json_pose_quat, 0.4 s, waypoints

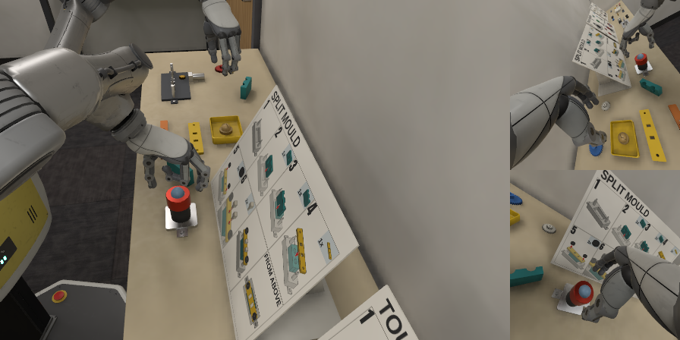R 415 137 116, 0 0 -100, 100 7 0, 79, tips 11 3 134, 25 98 136, 7 99 135, -11 44 71. L 458 470 224, 0 0 -100, -64 77 0, 58, tips 13 -14 134, 25 -88 135, 7 -88 135, -11 -44 71. Camera 602 -385 625, -4 75 -66, 100 8 4
{"right": {"position": [0.415, 0.137, 0.116], "rotation": [0.001, 0.682, 0.731, -0.002], "gripper": 0.079, "thumb": [0.011, 0.003, 0.134], "index": [0.025, 0.098, 0.136], "middle": [0.007, 0.099, 0.135], "ring": [-0.011, 0.044, 0.071]}, "left": {"position": [0.458, 0.470, 0.224], "rotation": [0.001, 0.342, -0.940, 0.001], "gripper": 0.058, "thumb": [0.013, -0.014, 0.134], "index": [0.025, -0.088, 0.135], "middle": [0.007, -0.088, 0.135], "ring": [-0.011, -0.044, 0.071]}}

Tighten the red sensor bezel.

{"right": {"position": [0.436, 0.005, 0.202], "rotation": [-0.001, 0.659, 0.752, 0.002], "index": [0.025, 0.099, 0.136], "ring": [-0.011, 0.043, 0.070]}, "left": {"index": [0.025, -0.087, 0.135]}}
